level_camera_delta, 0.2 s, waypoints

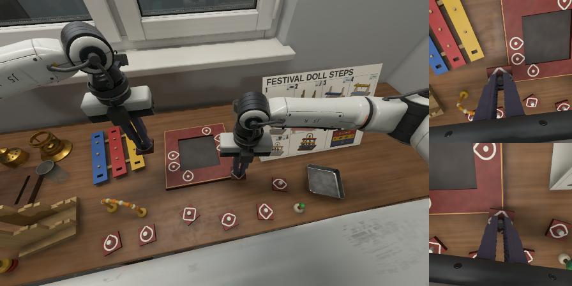R 79 509 256, 0 100 -1, 100 0 1, 11. L -201 397 285, 0 100 0, 98 0 19, 11. Base. Head -11 54. Camera 582, 0 81 58, 100 0 0

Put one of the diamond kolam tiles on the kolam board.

R477500534501495500497 L482513494499498500496 B500500500 E503499
